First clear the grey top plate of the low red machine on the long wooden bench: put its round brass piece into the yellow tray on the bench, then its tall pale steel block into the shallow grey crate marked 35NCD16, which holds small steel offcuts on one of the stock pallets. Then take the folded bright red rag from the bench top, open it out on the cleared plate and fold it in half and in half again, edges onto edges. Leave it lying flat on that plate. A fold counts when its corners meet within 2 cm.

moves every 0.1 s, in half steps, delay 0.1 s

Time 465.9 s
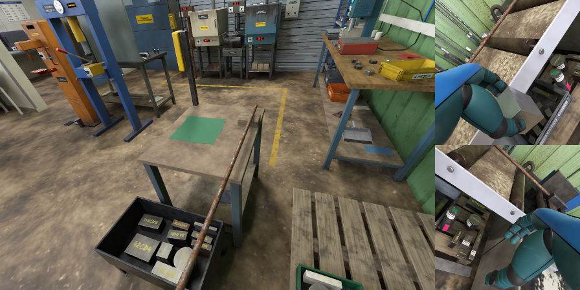C537 R198634020497600495583500445065t515506625i522587625m504587625e100579009 L266629104502600501422501562044t516481624i521422625m505421625e270585201

R496544500e502550499 L496536500e501546497
R497544502e502550499 L497536499e501546497
R497542502e502548499 L498536501e501542497
R498542501e502548499 L498534501e502542499
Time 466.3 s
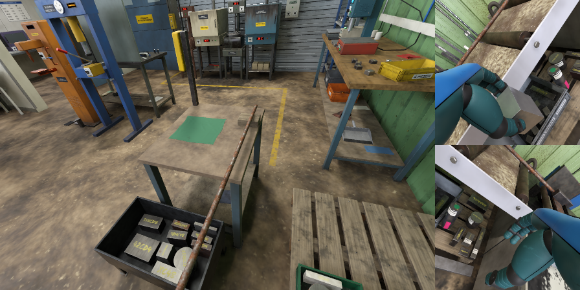C537 R198643020497600495583500445065t515506625i522587625m504587625e099589009 L266639104502600501422501562044t516481624i521422625m505421625e270595200

R498540501e502546499 L497532502e502540499
R497538502e502542499 L497530502e503538498
R497544502e502546499 L497534502e502542499
R497544502e500548500 L498536501e501546497
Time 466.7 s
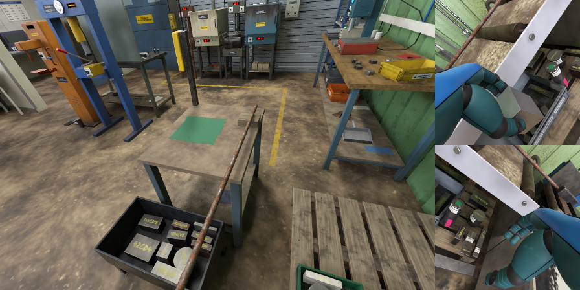C537 R198652020497600495583500445065t515506625i522587625m504587625e100598009 L266648104502600501422501562044t516481624i521422625m505421625e270604201

R498542501e502548499 L497534499e501544497
R497540499e500544500 L498532501e502540496
R496540500e502544499 L497532502e503540498
R497536502e502544499 L497528502e503540498
